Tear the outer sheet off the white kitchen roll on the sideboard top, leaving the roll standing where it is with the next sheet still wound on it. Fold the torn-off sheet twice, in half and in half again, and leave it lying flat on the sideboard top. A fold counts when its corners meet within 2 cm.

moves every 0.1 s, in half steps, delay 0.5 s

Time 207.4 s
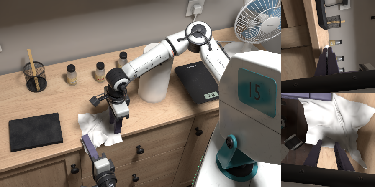C550 R495782442500600500459500591038e559691473 L468778427455505589497400504002e504771292

R521504507500498498500 L491502496
R523504508 L491502496
R523504508499498498500 L490502498
R522504510e515494506 L490500498
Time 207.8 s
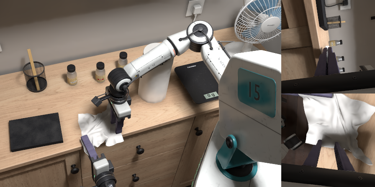C550 R497782442499600500459499591038e561691474 L467778426455505589497400504002e504771291

R522504510500498498500e515494506 L491500496
R519504507 L493502496
R514504503
R510504502 L496500499
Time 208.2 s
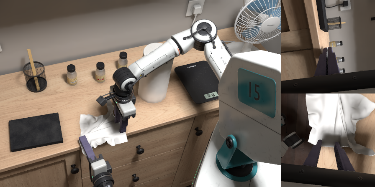C550 R500782443499600500457500591038e564691476 L466778426455505589497400504002e504771291

hold
hold
hold
R503492503
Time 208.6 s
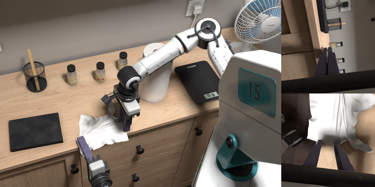C550 R504782445499600500456500590038e567690477 L464779425455505589497400504002e504771290

R503478503500500498516
R494456500499500504500
R485442500496500507535
R472438503492500515500
R461442507488498522540
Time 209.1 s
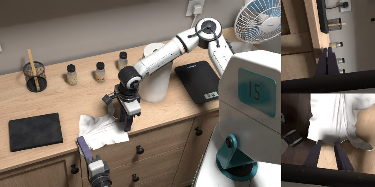C550 R504782445499600500456500590038e568690477 L464779425455505589497400504002e504771290

R453444507485498527527
R449448506484500529518
R449450506486500530500
R455452507487498528500e527506509
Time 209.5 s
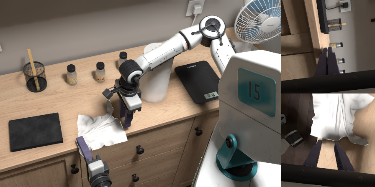C550 R502772445495600498456500590052e572687478 L464779425455505589497400504002e504771290

R466464506489498520500e521502505
R477478502492500515500
R487488501
hold
